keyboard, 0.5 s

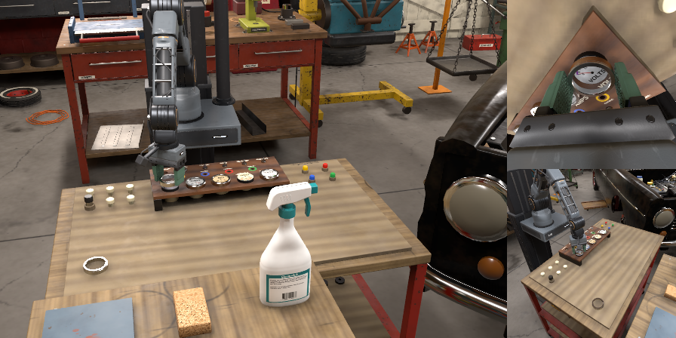R -251 748 1427, 0 100 -1, -91 0 42, 59. Base. Camera 845, 0 45 89, 100 0 0

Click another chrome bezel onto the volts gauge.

> d1 f11 s1 x13
